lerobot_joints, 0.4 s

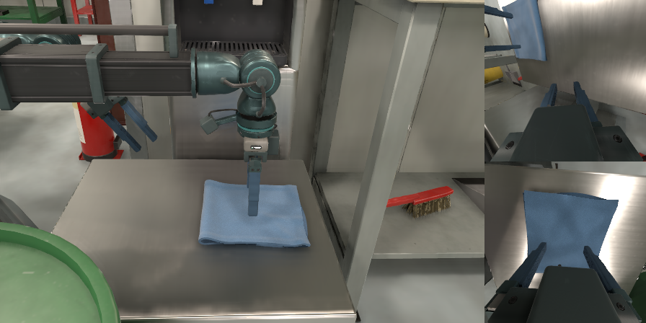R joints 43 112 115 0 -90 4, 510 -598 478, 0 0 -100, -73 -68 0, 76. L joints -54 54 59 -6 -56 -79, 448 -342 521, 41 -40 -82, -58 58 -57, 33. Torso joints 228. Camera 56 -971 909, 64 57 -52, 68 -74 3
{"right_j1.pos": 42.9, "right_j2.pos": 111.7, "right_j3.pos": 115.0, "right_j4.pos": 0.0, "right_j5.pos": -89.8, "right_j6.pos": 4.1, "right_grip.pos": 95, "left_j1.pos": -54.0, "left_j2.pos": 53.6, "left_j3.pos": 59.5, "left_j4.pos": -6.4, "left_j5.pos": -55.7, "left_j6.pos": -79.1, "left_grip.pos": 42, "t1.pos": 228.1}

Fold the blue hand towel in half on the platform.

{"right_j1.pos": 42.8, "right_j2.pos": 111.5, "right_j3.pos": 114.7, "right_j4.pos": 0.0, "right_j5.pos": -89.8, "right_j6.pos": 4.0, "right_grip.pos": 95, "left_j1.pos": -54.0, "left_j2.pos": 53.6, "left_j3.pos": 59.4, "left_j4.pos": -6.4, "left_j5.pos": -55.7, "left_j6.pos": -79.1, "left_grip.pos": 42, "t1.pos": 211.8}
